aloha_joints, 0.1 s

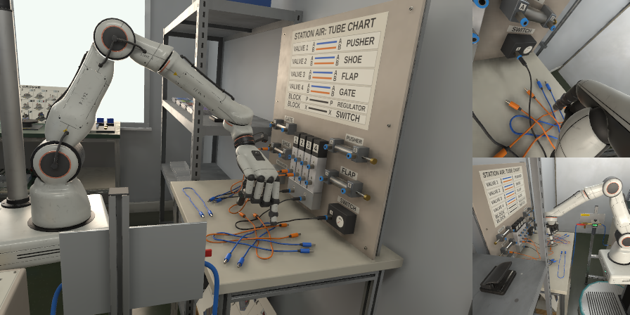R joints 9 18 106 -64 68 78, 581 -212 923, -9 -2 -100, 15 -99 0, 96, tips 22 -15 175, 22 143 178, 9 61 106, -14 56 92, -31 55 84. Torso joints 469. Base. Camera 74 -988 1311, 46 85 -24, 88 -46 8
[0.156, 0.317, 1.848, -1.111, 1.182, 1.359, 0.70, 0.022, -0.015, 0.175, 0.022, 0.143, 0.178, 0.009, 0.061, 0.106, -0.014, 0.056, 0.092, -0.031, 0.055, 0.084, 0.469, 0.000, 0.000, 0.000]

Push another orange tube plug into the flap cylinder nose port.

[0.160, 0.311, 1.842, -1.109, 1.189, 1.344, 0.63, 0.022, -0.005, 0.176, 0.022, 0.140, 0.178, 0.009, 0.061, 0.106, -0.015, 0.057, 0.094, -0.030, 0.055, 0.084, 0.469, 0.000, 0.000, 0.000]
